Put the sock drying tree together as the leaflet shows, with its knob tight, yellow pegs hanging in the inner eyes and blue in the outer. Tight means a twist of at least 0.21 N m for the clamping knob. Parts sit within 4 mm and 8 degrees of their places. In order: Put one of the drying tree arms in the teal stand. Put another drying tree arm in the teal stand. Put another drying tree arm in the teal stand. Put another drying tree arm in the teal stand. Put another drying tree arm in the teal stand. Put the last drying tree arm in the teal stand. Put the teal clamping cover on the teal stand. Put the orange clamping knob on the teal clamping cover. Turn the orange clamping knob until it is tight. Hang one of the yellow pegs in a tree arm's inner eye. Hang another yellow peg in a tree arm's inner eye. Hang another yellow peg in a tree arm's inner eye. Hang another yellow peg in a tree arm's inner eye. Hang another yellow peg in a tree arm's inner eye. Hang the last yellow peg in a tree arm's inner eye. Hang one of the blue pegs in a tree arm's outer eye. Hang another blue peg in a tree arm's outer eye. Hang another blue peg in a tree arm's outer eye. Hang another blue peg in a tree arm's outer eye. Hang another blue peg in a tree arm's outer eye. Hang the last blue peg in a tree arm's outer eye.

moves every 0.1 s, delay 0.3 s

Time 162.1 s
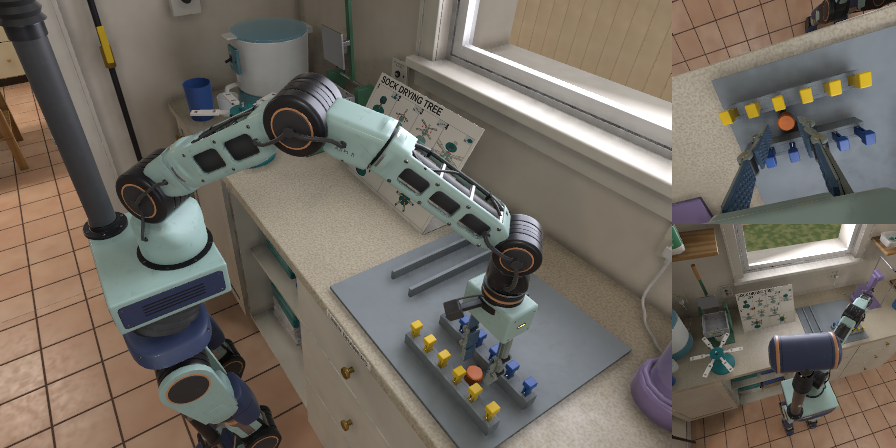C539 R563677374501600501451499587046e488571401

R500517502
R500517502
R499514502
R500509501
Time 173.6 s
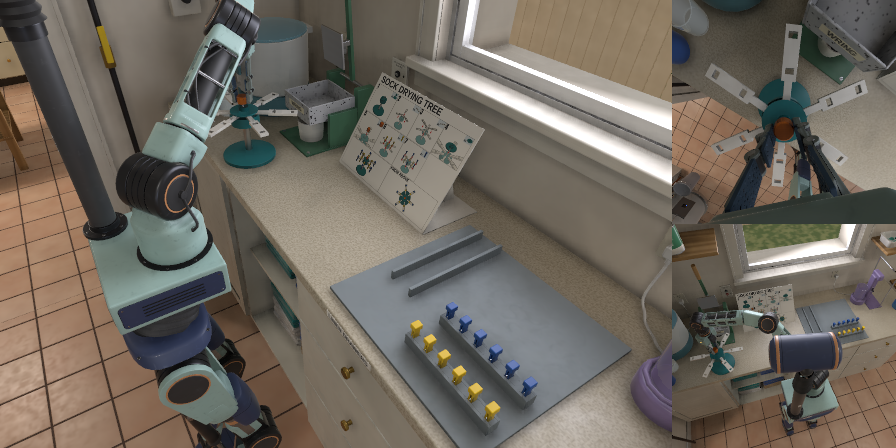C539 R429643584500600499598500478031e447569498

R500500500500533500500
R500500500500534500500
R500500500500535500500
R500500500500534500500
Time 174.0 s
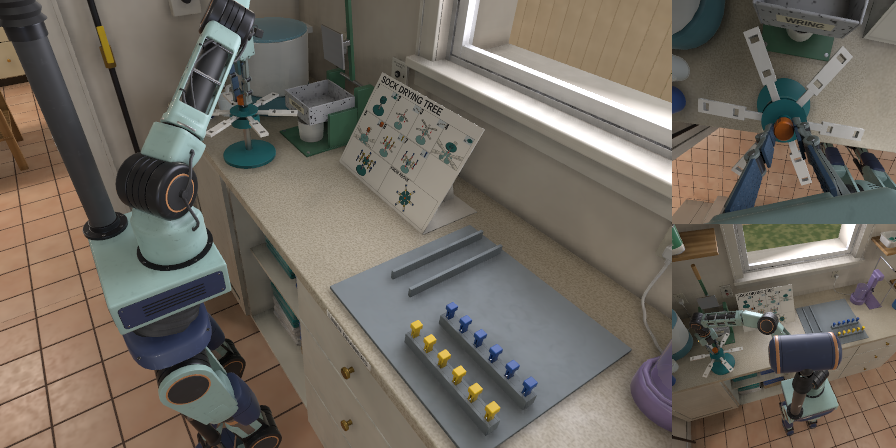C539 R429643584500600499578499437031e444568498

R500500500500534500500
R500500500500534499500
R500501500500533499500
R500501500500533500500
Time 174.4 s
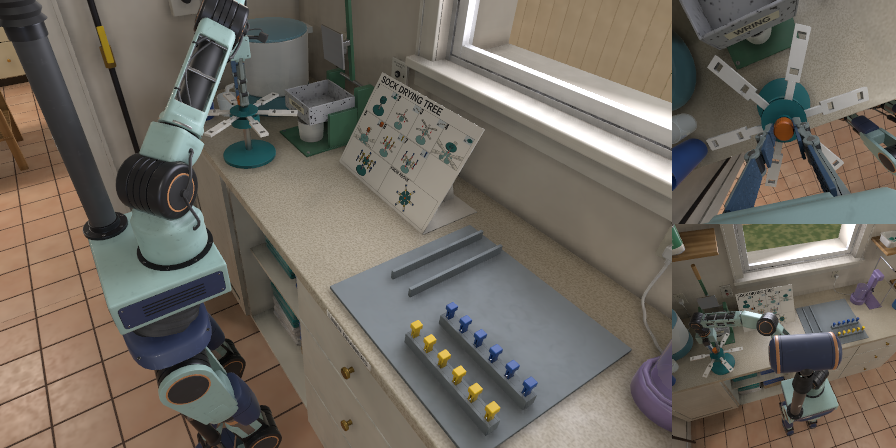C539 R429643584499600499536499407031e442566498

R501500500501534500500e498498499
R500500500500535500500e498498499
R500500500500532500500
R500500500500526500500
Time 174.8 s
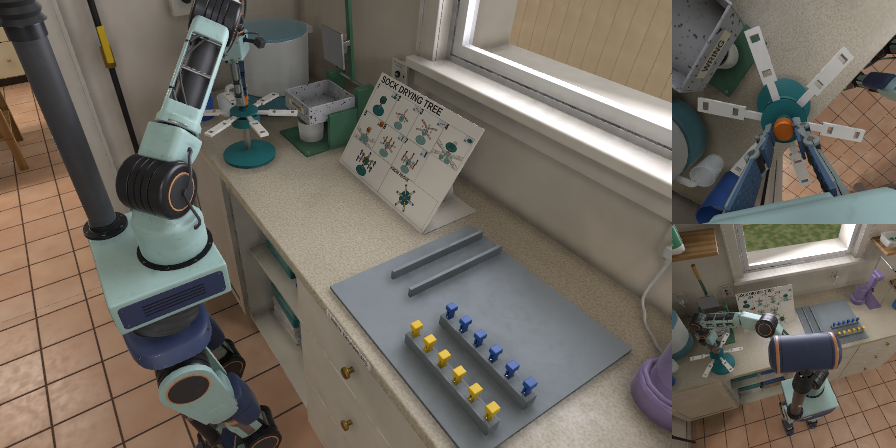C539 R429644584499600499484499401031e439565498

R500500500500518500500
R500500500500510500500
R500500500500504500500
hold
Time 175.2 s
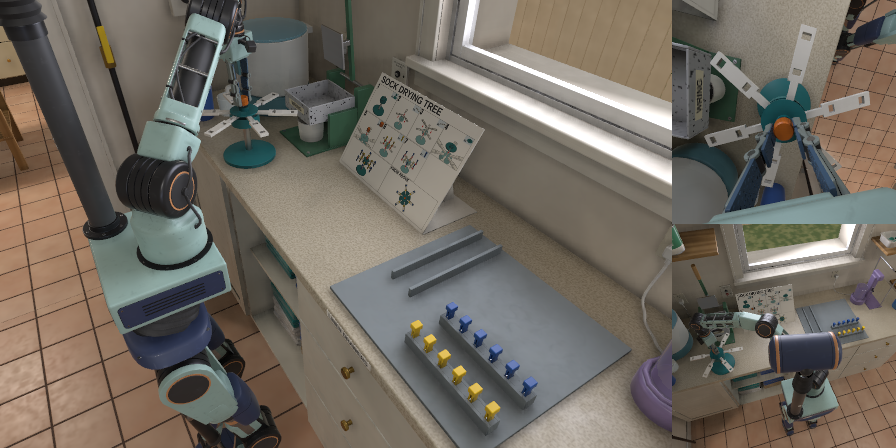C539 R429644585499600500444500417031e438563497

hold
R500500500500507500500
R500500500500516500500
R500501500500525500500
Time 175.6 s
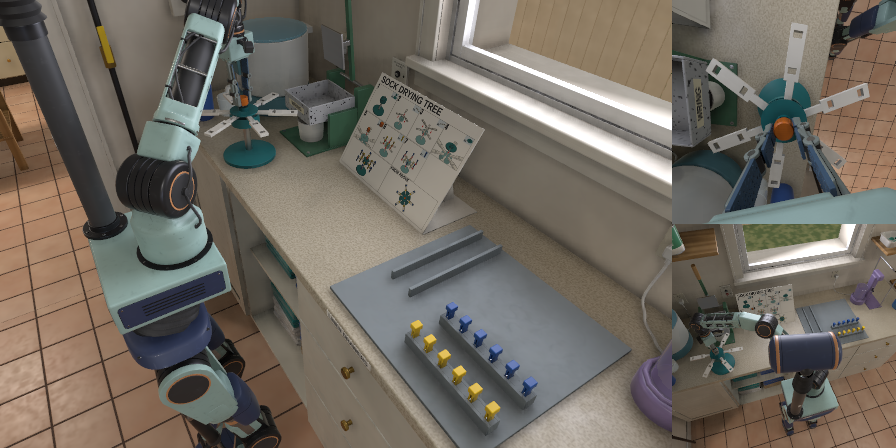C539 R429644585499600500439500421031e437563497

R500501500500531500500
R500501500500534500500
R500500500500533500500
R500501500500533500500
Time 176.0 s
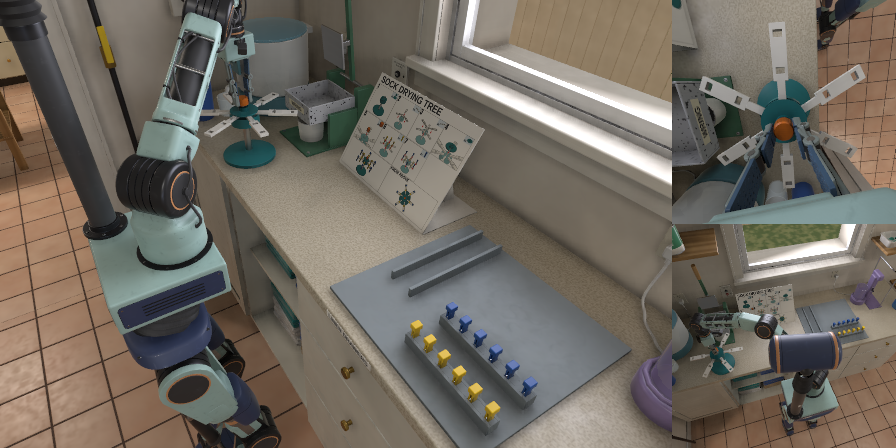C539 R429644585499600500419499442031e436563497

R500501500500534500500
R500501500500534499500
R500501500500534499500
R500501500500535500500
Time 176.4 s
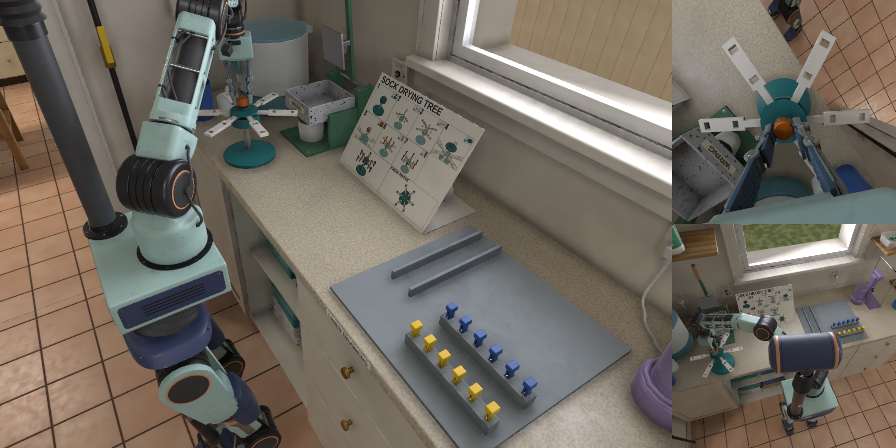C539 R429644585499600501401499489031e433562497

R500500500500533500500
R500500500500525500500
R500500500500516500500
R500500500500509500500
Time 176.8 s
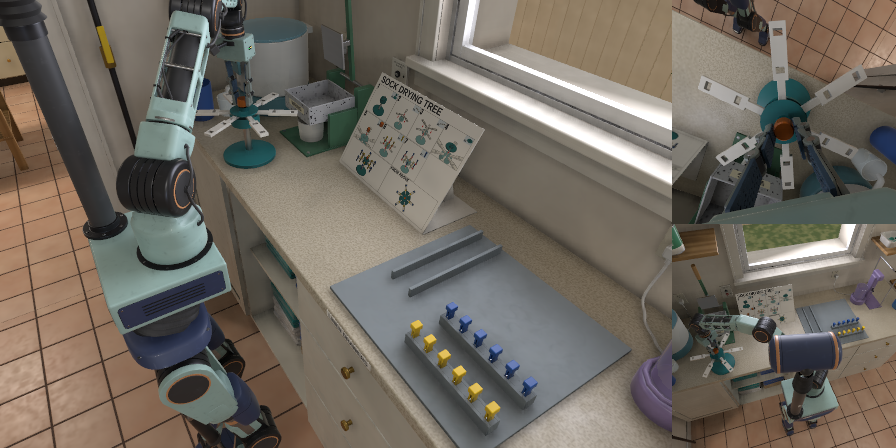C539 R429645585500600501408500540031e430561498

R500501500500505500500
R500501500500503500500
hold
hold
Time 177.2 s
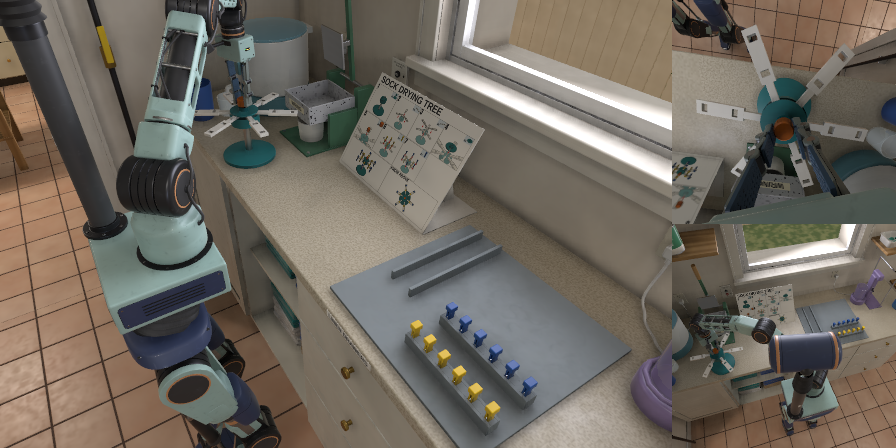C539 R430645585500600501420500560031e429561498

R500502500
R500503500
R500504500
R500505500
hold
hold
R500506500
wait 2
R500506500500507500500
R500506500500515500500
